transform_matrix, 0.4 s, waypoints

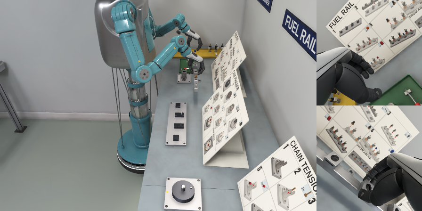R 404 -139 1003, -1 0 -100, 100 1 -1, 18, tips 15 29 124, 21 62 126, 3 63 125. L 400 170 1019, 0 0 -100, -100 -1 0, 36, tips 15 -21 124, 21 -72 125, 4 -72 125. Base. Camera 344 -1449 1704, -11 80 -58, 99 10 -6
right matrix: -0.007 1.000 -0.008 0.404 1.000 0.007 0.002 -0.139 0.002 -0.008 -1.000 1.003; gripper: 0.018; thumb: 0.015 0.029 0.124; index: 0.021 0.062 0.126; middle: 0.003 0.063 0.125
left matrix: 0.008 -1.000 0.001 0.400 -1.000 -0.008 -0.003 0.170 0.003 -0.001 -1.000 1.019; gripper: 0.036; thumb: 0.015 -0.021 0.124; index: 0.021 -0.072 0.125; middle: 0.004 -0.072 0.125
base: 0.000 0.000 0.000

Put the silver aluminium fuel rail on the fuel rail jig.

right matrix: -0.007 1.000 -0.007 0.410 1.000 0.007 0.002 -0.172 0.002 -0.007 -1.000 1.004; gripper: 0.003; thumb: 0.018 0.058 0.113; index: 0.020 0.043 0.118; middle: 0.004 0.052 0.121
left matrix: 0.008 -1.000 0.001 0.400 -1.000 -0.008 -0.003 0.171 0.003 -0.001 -1.000 1.020; index: 0.021 -0.073 0.125
